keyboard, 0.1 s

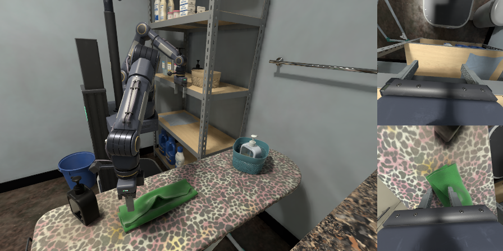R -165 466 424, -1 100 4, -19 -4 98, 39. L -48 305 1238, 0 100 0, -53 0 85, 110. Camera 1197, 2 41 91, 100 -4 0

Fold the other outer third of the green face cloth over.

R> d1 r1 w2 k1
